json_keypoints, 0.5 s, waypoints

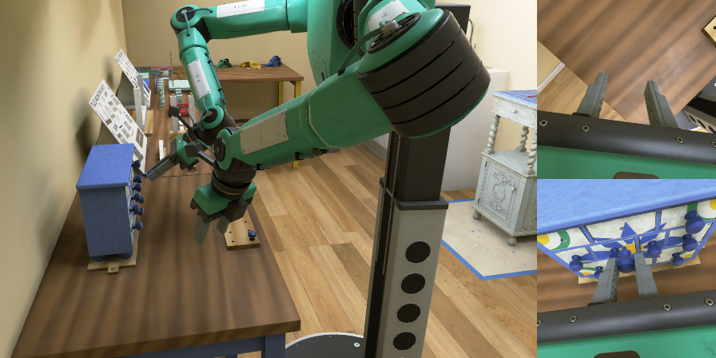R 549 -22 180, 80 10 -59, 12 -99 0, 20. L 390 297 185, 29 -31 -90, -74 -68 0, 46. Base. Camera 343 1092 625, -7 -92 -39, -100 7 1
{"right": {"points": [452.3, -34.2, 250.3, 546.1, -2.3, 179.8, 550.9, -42.3, 179.6]}, "left": {"points": [355.4, 334.6, 293.7, 365.7, 274.6, 185.1, 414.4, 319.4, 185.2]}, "base": [0.0, 0.0, 0.000]}

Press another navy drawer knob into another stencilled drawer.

{"right": {"points": [468.4, -32.4, 247.5, 564.0, -5.6, 178.4, 567.7, -35.7, 178.4]}, "left": {"points": [355.4, 334.7, 293.7, 365.7, 274.8, 185.0, 414.4, 319.6, 185.1]}}
